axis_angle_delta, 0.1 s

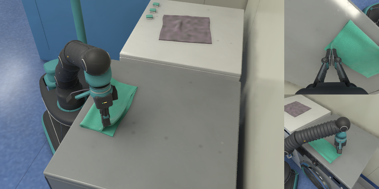R 687 -8 900, 10 -2 -100, -98 16 -10, 2. Camera 1274 -192 1610, -63 35 -70, 48 87 0

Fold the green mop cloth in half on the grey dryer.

position: 0.9 0.3 -0.7; rotation: 0.77 -0.33 -0.55 0.6; gripper: 0.0
